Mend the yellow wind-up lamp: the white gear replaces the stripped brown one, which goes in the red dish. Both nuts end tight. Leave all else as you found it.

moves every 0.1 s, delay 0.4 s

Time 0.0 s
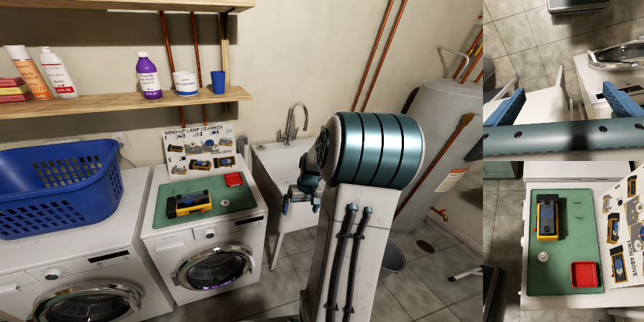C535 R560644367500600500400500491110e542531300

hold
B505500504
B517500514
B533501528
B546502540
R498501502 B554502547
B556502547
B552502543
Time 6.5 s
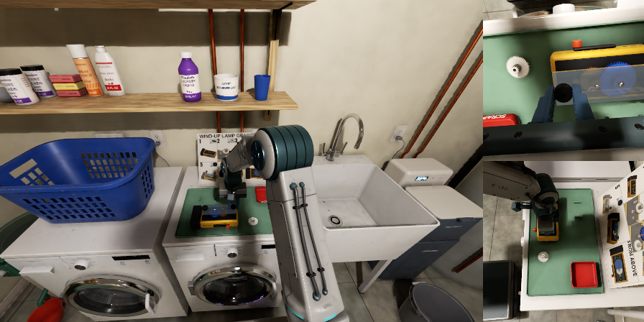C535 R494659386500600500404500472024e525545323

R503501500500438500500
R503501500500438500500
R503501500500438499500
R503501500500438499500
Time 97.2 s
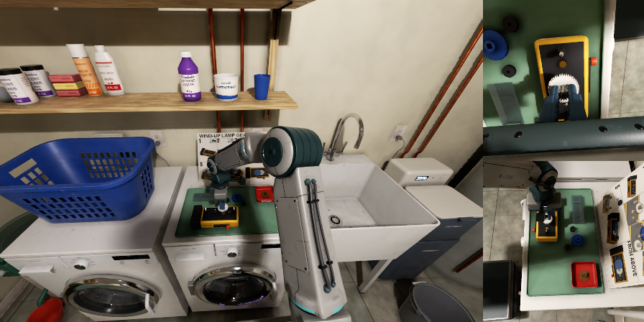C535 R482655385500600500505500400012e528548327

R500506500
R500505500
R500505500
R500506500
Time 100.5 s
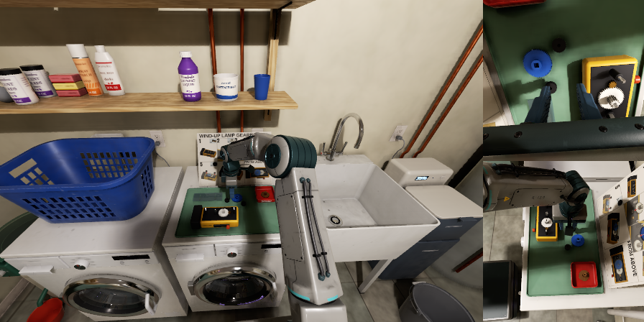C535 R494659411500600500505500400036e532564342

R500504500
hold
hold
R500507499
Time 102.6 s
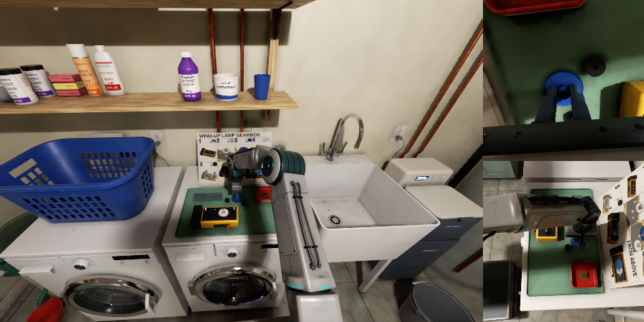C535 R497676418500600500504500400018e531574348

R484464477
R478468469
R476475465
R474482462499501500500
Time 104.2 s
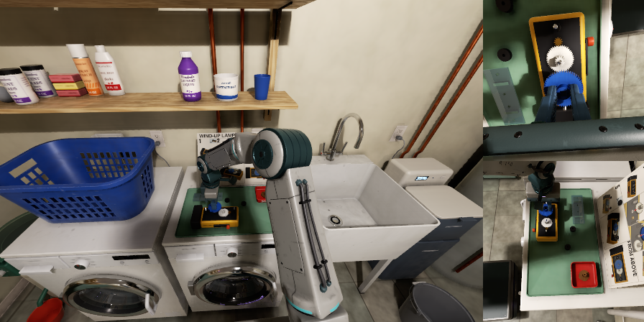C535 R474654384500600500503500400018e523548327

R500502501
R500504501
R500506501
R500505501
R500505501
R500505500
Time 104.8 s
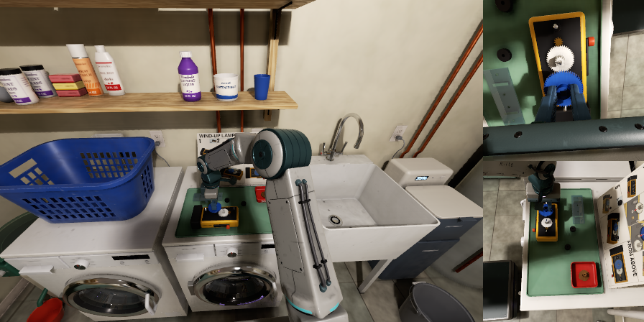C535 R474654384500600500503500400018e523549327

R500505500
R500505500
R500505500
R500505500
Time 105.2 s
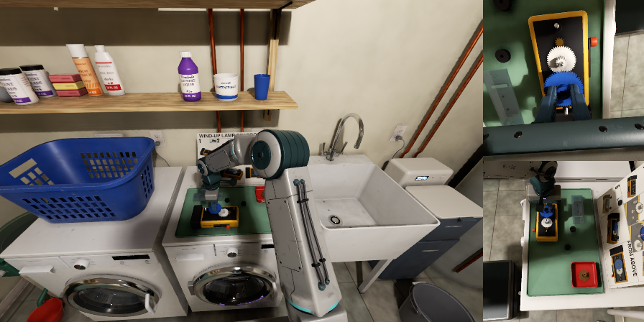C535 R474657384500600500503500400018e522550328

R500505500
R500505500
R500505500
R501505500
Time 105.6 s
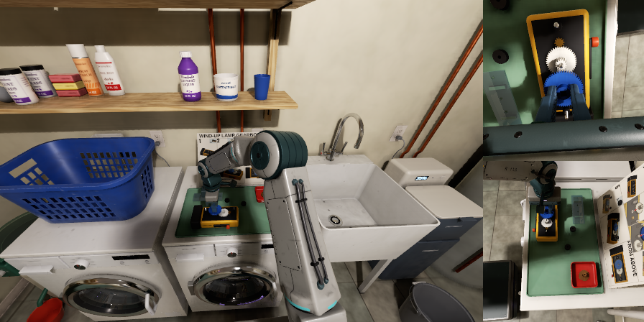C535 R474659384500600500503500400018e522551329

R501505500
R501504500
R500502500
hold
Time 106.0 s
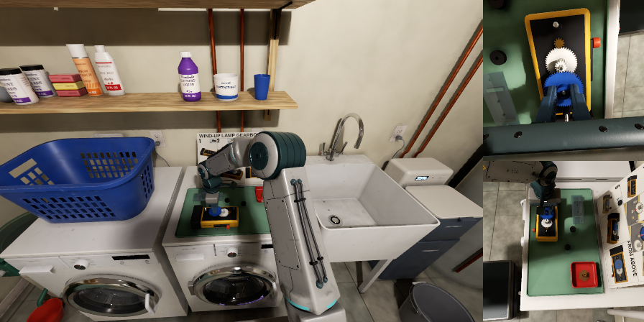C535 R474661384500600500503500400018e521552330

hold
R500501500500500500540
R500500500500500500540
R500500500500500500535
hold
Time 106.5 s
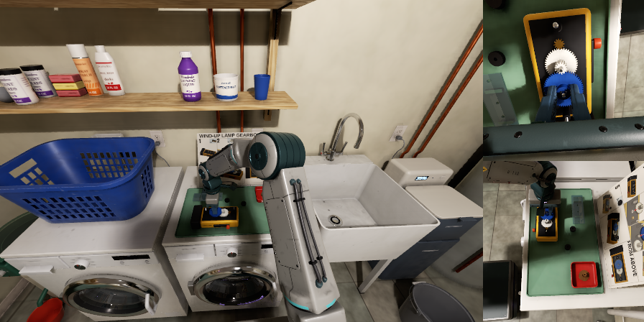C535 R474662384500600500503500400018e521552330

R500499500
R500498500
R500495500
R500493500
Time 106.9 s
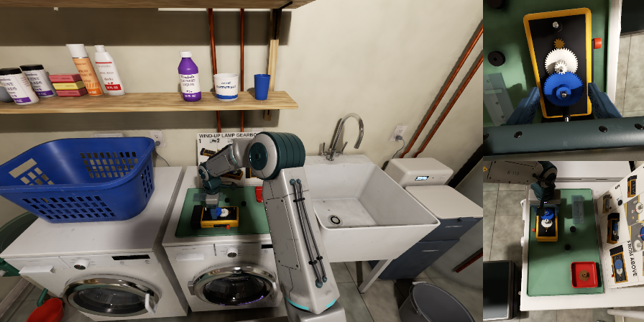C535 R474662384500600500503500400068e521552330

R499489502
R496483509
R491481520
R484487536500499500500
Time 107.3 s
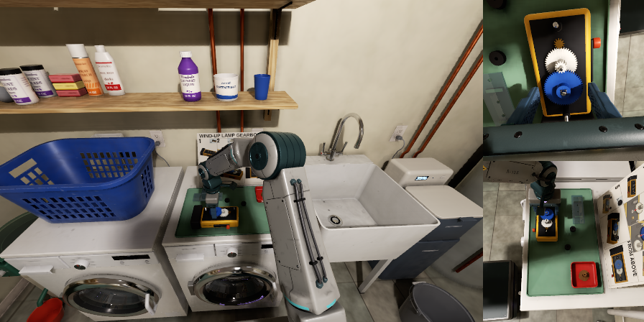C535 R474661384500600500503500400068e522551330

R479497548
R478507553500499500500
R479515550500498500500
R481524544
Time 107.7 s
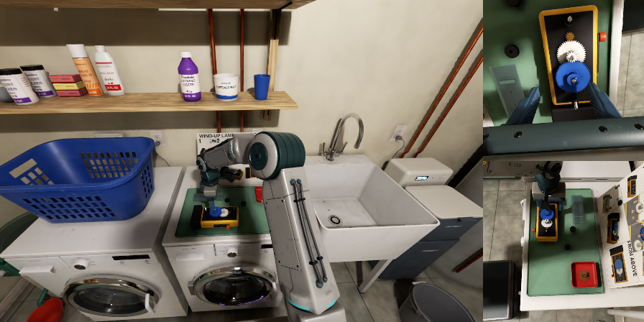C535 R471654390500600500503500400068e521552330

R485529534
R491526520
R497518508
R499509502
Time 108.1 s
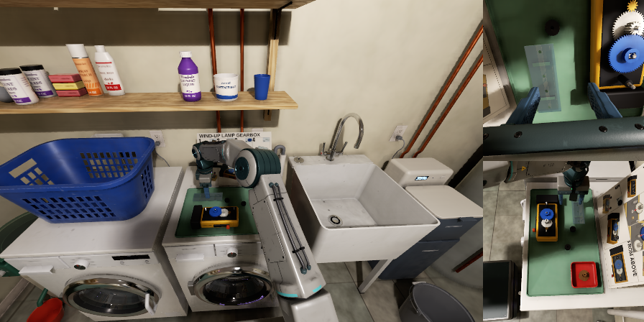C535 R461659413500600499505499400068e511575345

hold
hold
R500500500500499500500
hold
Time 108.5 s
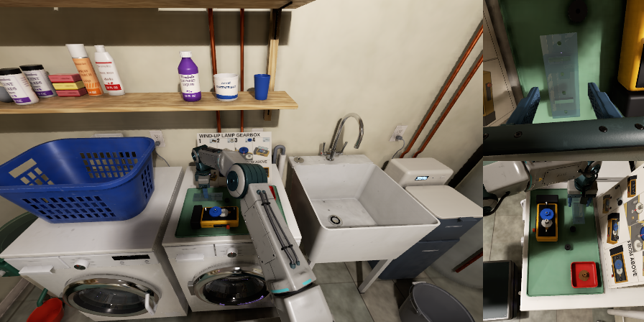C535 R459667419500600500505500400068e507585348

R500500500
R500503500
R500514500
R500522500500501500500
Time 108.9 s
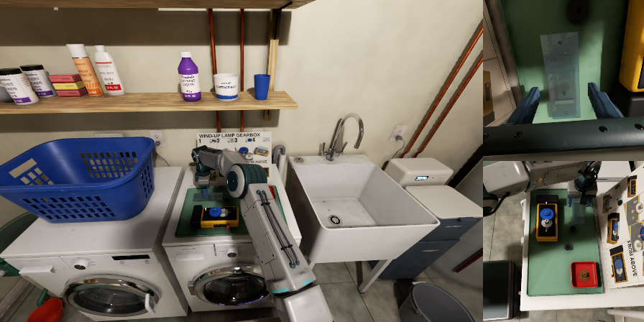C535 R459668419500600500506500400068e507585348

R500522500
R500514500
R500507500
hold
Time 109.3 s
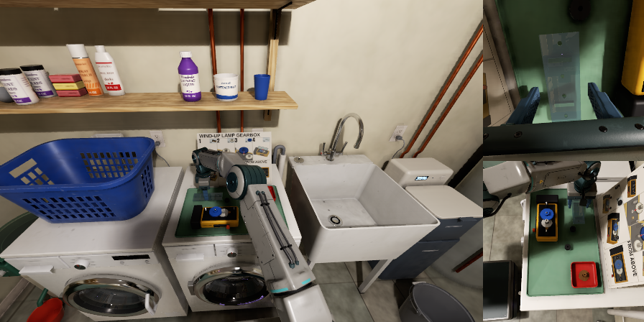C535 R459672419500600500506500400068e506587349

hold
hold
hold
R501500500500500500460
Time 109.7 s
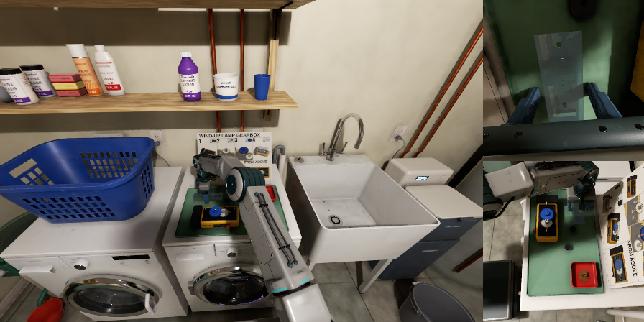C535 R459677419500600500505500400068e506590350

R501500500500500500460
R500500500500500500460
R500499500500500500490
R500498499500500500490
R500493499500500500490
R501485498
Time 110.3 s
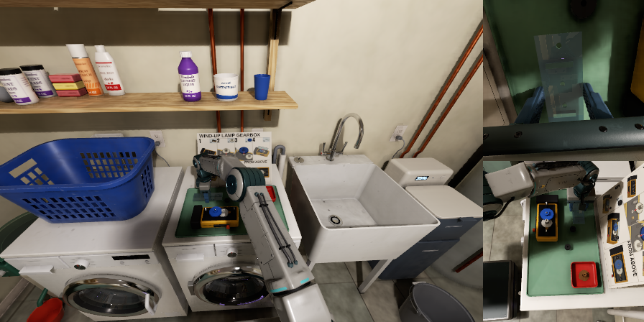C535 R459677419500600500505500400053e506590350

R504472493
R509464485
R516460473
R522465463e528445477
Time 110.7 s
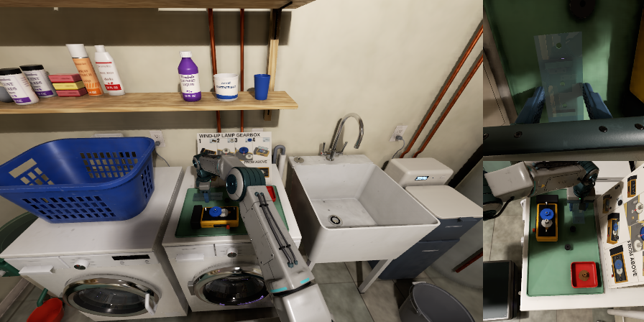C535 R459676418500600500505500400053e506589349

R526471457500501500500
R527479454
R527486453499501500500
R525494457
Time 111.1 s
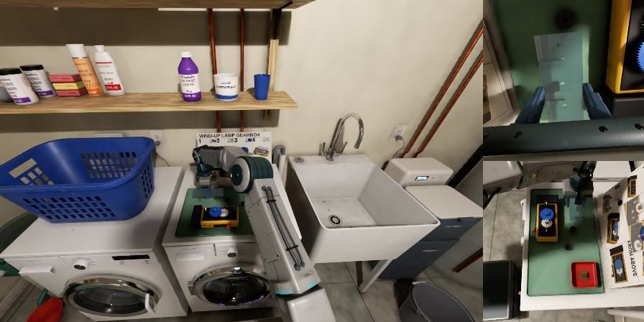C535 R464660410500600501505501400053e515568342

R520503467
R512509479
R505509490
R502506497
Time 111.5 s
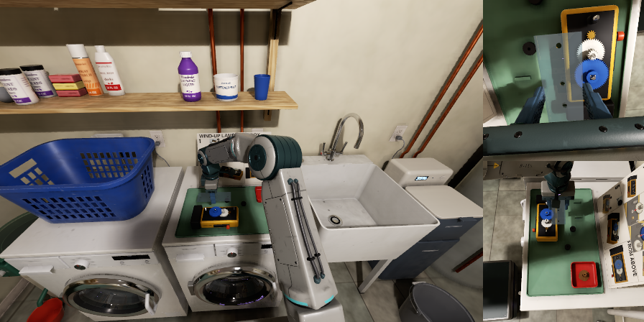C535 R473653394500600501504501400053e522554332

hold
hold
hold
hold
